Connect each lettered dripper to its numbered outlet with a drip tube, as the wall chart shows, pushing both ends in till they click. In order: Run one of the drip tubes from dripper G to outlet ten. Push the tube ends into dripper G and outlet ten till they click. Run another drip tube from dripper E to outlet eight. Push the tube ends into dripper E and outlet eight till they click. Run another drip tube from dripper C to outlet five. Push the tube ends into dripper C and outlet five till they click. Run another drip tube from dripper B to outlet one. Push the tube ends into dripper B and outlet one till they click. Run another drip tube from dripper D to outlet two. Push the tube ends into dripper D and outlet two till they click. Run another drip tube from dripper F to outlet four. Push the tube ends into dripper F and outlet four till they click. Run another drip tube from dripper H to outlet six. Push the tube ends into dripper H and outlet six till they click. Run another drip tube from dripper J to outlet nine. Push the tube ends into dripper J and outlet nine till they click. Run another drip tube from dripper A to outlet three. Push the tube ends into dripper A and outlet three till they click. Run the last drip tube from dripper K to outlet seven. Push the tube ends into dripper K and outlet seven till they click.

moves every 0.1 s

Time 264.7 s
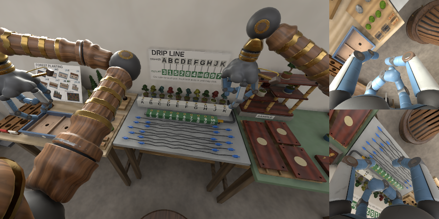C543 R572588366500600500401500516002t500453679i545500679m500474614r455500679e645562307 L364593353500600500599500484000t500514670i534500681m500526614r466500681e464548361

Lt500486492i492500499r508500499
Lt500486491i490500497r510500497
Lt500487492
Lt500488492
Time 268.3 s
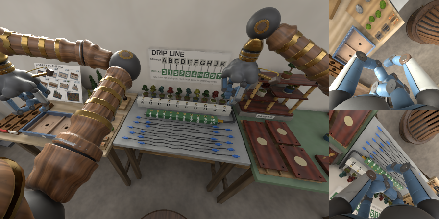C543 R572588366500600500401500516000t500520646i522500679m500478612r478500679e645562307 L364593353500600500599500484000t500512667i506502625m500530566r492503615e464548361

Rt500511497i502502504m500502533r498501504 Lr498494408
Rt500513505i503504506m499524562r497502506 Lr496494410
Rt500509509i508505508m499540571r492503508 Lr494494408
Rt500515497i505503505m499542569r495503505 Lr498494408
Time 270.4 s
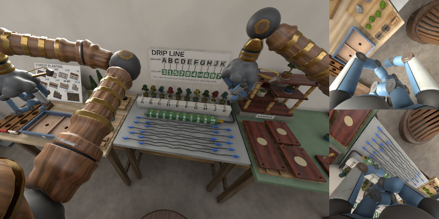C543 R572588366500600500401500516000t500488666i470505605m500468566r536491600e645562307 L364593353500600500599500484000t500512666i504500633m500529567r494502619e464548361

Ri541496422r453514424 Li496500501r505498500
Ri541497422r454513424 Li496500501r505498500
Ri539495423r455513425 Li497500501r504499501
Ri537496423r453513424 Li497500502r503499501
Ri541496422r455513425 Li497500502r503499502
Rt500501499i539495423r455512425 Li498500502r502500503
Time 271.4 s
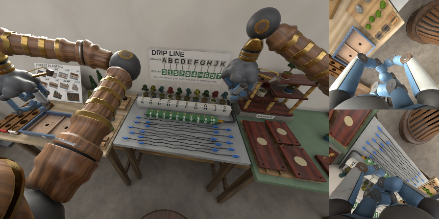C543 R572588366500600500401500516000t500490665i470505610m500469567r535490605e645562307 L364593353500600500599500484000t500512666i502500648m500529567r501500628e464548361

Ri502497510r498501512 Li500500503r500500504
Ri504496511r497502512 Li500500503r500500504
Ri504496511r496502512 Li501500504r500500504
Ri505496511r496502512 Li501500504r500500504
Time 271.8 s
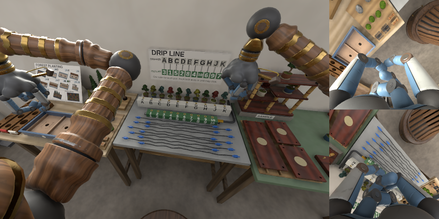C543 R572588366500600500401500516000t500490664i475504625m500469567r531488619e645562307 L364593353500600500599500484000t500512667i503500652m500529567r501500633e464548361

Ri505495511r495503512 Li502500504r500500504
Ri506496511r495503512 Li502500504r500500504
Ri506496510r494503512 Li502500504r500500504
Ri507496510r494504512 Li502500504r499500504
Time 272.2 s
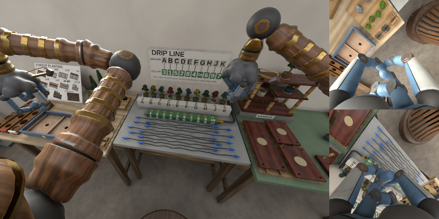C543 R572588366500600500401500516000t500490664i482504638m500469567r527488631e645562307 L364593353500600500599500484000t500513667i504499656m500529567r501500637e464548361

Ri507496510r494504511 Lt500498499i503501504r499500504
Ri507496510r493504511 Li503501504r499500504
Ri508496510r493505511 Li503501504r499500504
Ri508495509r492505511 L499499500i503501504r499500504
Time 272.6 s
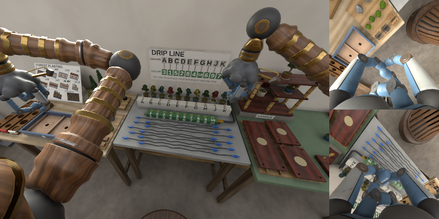C543 R572588366500600500401500516000t500490664i491505651m500469567r520488643e645562307 L364593353500600500599500484000t500514668i505499659m500529567r500500641e464548361

Ri509495509r492505511 L497497501501500501500i503501504r499500504
Ri509495509r492506510 L495496502502500502500i503501504r499500504
Ri510496508r491506510 L493494504503500502500i503501504r499500504e498503501
Ri510496508r491506510 L491493505504500503500i503501504r499500504e496507502
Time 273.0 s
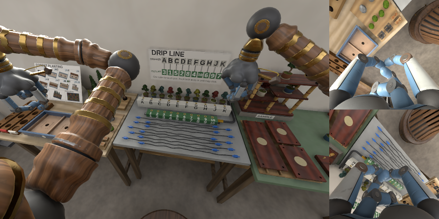C543 R572588366500600500401500516000t500488666i502505661m500469567r514491650e645562307 L361591355497600503599503484000t500513668i508499663m500529567r499500646e463548362

Ri510495508r491506510 L490492507504500503500i503501504r498500504e495506502
Ri509495507r491507510 L489490508505500504500i503501504r498500504e495506502
Ri507495506r491507510 L487487509505500505500i503501504r498500504e494506502
Ri506495505r491507509 L485486510506500505500i504501504r499500504e493505502
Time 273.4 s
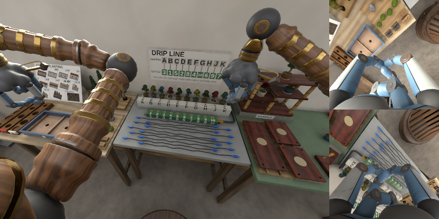C543 R572588366500600500401500516000t500488667i514504671m500469567r512493652e645563307 L356587360491599510598511485000t500513667i510499667m500529567r497500651e460551362

Ri504496504r491507509 L484484512507500506500i504501504r499500504e492503501
Ri503497503r491506509 L483481513507501506500i504501504r499500504e492505502
Ri503499503r490503509 L482478513508501507500i503501503r498500504e489508503
Ri503500503r490501509 L481477514509501508500i503501503r498500504e489507502
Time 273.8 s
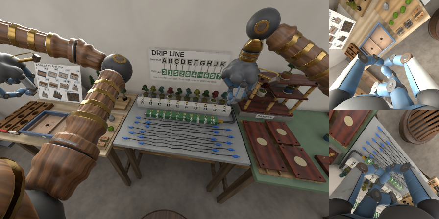C543 R572588366500600500401500516000t500487667i519500676m500469567r507501657e646563307 L348578366482596520597521486000t500513668i515500672m500529567r497500654e455552363

Ri503500503r490499509 L480476515509502508500i503500503r497500504e490507502
Ri502500502r490499508 L481473516509502509500i503500503r497500504e488507502
Rr490498508 L481470518509502510500i503500503r497501504e488508502
Rr490498508 L482468518509503510500i503500503r497501504e487510502
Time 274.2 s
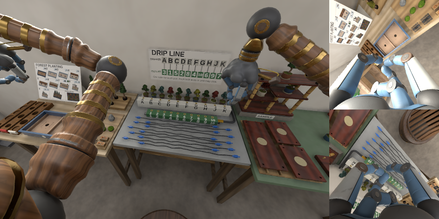C543 R572588366500600500401500516000t500487667i522500679m500469567r503502662e646562307 L339566375470590533592536486000t500513668i519500676m500529567r496499657e449554364

Rr490498508 L483466519509504510500i503500503r497501504e485510502
Rr489498508 L484465520510505511500i503500503r497501504e485511502
Rr489498508 L486463521510506511500r497501504e484510501
Rr489498507 L488462521509506512500r497501504e486512501
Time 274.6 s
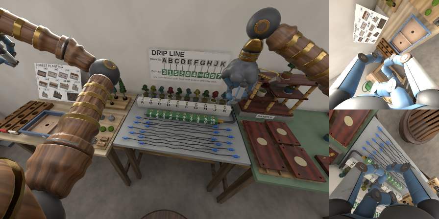C543 R572588366500600500401500516000t500487667i522500679m500469567r495502668e646562307 L332550385460579546585551485000t500514668i522500679m500529567r495499659e442557365

Rr489498507 L491461522509507512500r497501504e485512501
Rr488498507 L493460523509508512500r497501504e483509500
L495460523509509512500r497501504e484512500
Rr493499504 L499460524509510513500r497501504e482511499
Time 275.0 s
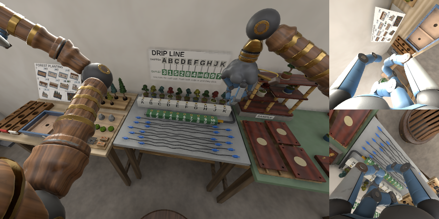C543 R572589366500600500401500516000t500490664i522500679m500469567r482500675e646563307 L329533396453566559572567483000t500513668i522500679m500529567r493499662e433561365

Rr495500503 L503460525508510513500r496501504e484512499
Rr496500503 L506463526507511513500r496501504e481514498
Rr498500502 L509462526507513513500r496501504e482510498
L512466526507513512500r497501504e483511498
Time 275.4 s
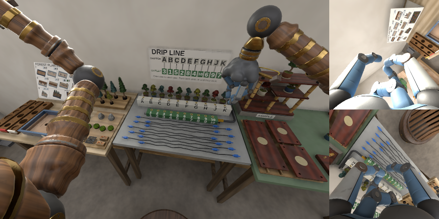C543 R572588366500600500401500516000t500490664i522500679m500469567r477500679e645563307 L332515409453551572555581478000t500513667i522500679m500529567r490499666e424564364

L516467527507514512500r497501504e483512498
L519472527506515512500r497501504e482513497
Re498502502 L522475527505515512500r497501504e482512496
Re498499502 L526477527504516512500r497501503e482511496
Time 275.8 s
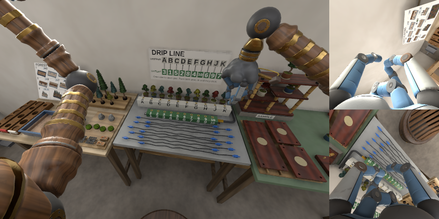C543 R572588366500600500401500516000t500490664i522500679m500469567r477500679e646562307 L341503422461539583535590474000t500511666i522500679m500529567r486499671e416567362

L528482526503517511500r497501503e482512495
L530487526502517510500r497501503e480513494
L532492525502518509500r497500503e481512494
L534498524501518508500r497500503e480513493
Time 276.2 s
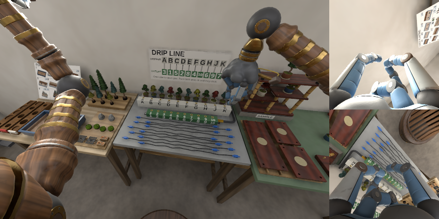C543 R572588366500600500401500516000t500490664i522500679m500469567r477500679e646562307 L355499434477534591514594469000t500511666i522500679m500529567r483500675e407571360

L536502523500519508500r497500503e481511493
L536508521499519507500r497500503e480512492
L536512519498519506500r497500503e481511492
L536516517497519504500e481511491
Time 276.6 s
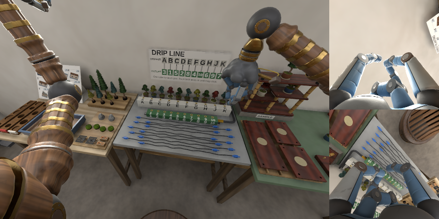C543 R572588366500600500401500516000t500490664i522500679m500469567r477500679e646562307 L371503444498536593496593464000t500511666i522500679m500529567r478500679e399575356

L536519514496519503500e480510490
L535521511496519502500e481509490
L535522508495519500500e483506491
L535522506494518499500e481502490
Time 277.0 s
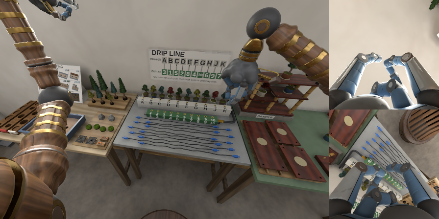C543 R572588366500600500401500516000t500490664i522500679m500469567r477500679e646562307 L388514449521543588484590460000t500511666i522500679m500529567r478500679e390579352

L534521503493517498500e482500490
L533520500493516497500e482498490
L531519498492515495500e482495490
L528518497490514494500e483491490
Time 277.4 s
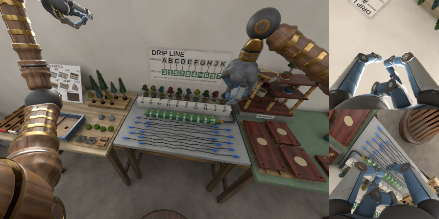C543 R572588366500600500401500516000t500490664i522500679m500469567r477500679e646562307 L402524450541552575479586453000t500511666i522500679m500529567r478500679e382578347

L525516495489512493500e484489490
L522516493489510493500e486488492
L519515492488509492500e486487491
L515515491487508491500e486487490
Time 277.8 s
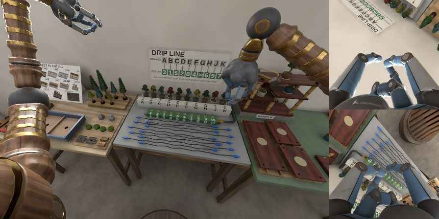C543 R572588366500600500401500516000t500490664i522500679m500469567r477500679e646562307 L411532447556558559481578441000t500511666i522500679m500529567r478500679e375574343

L511514490487506491500e485486489
Re498500502 L507514490486505491500e487486490
L503513490486503490500e488486491
Re499498501 L500511489486502490500e489488490
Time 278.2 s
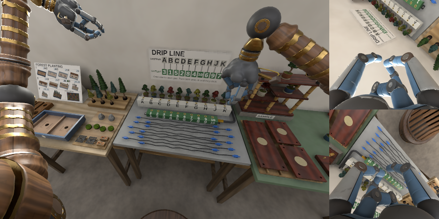C543 R572588366500600500401500516000t500490664i522500679m500469567r477500679e646562307 L414538443567560543488567426000t500511666i522500679m500529567r478500679e368568337

Re499504502 L497510489486501490500e489487489
L494510490487500490500e490489491
L492508491487499489500e491489492
L490507491487498489500e491490491
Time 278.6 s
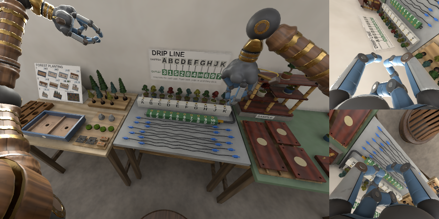C543 R573588366500600500401500516000t500490664i522500679m500469567r477500679e646562307 L411543439576557532498551414000t500511666i522500679m500529567r478500679e362564332

L487504491487498490500e493488491
L486502491488497490500e492487491
L484502492489496490500e492490491
L482502493489495490500e493492492
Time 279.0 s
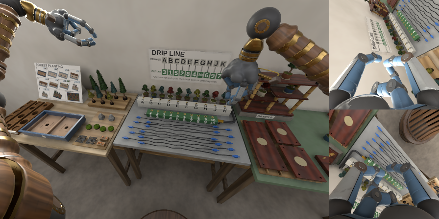C543 R573588366500600500401500516000t500490664i522500679m500469567r477500679e646562307 L405545435583550526509534406000t500511666i522500679m500529567r478500679e357559326

L481501494490495490500e494493493
L481499495491495490500e495493494
L480498495491495491500e496492493
L480498494491495491500e496492494
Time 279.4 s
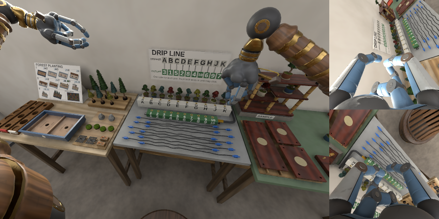C543 R573588366500600500401500516000t500490664i522500679m500469567r477500679e646563307 L396544434587541526521518404000t500511666i522500679m500529567r478500679e354556321

L480497494492495492500e496492492
L480497495493494492500e496496495
L480496496494494492500e496495495
L480496496495495493500e498496496
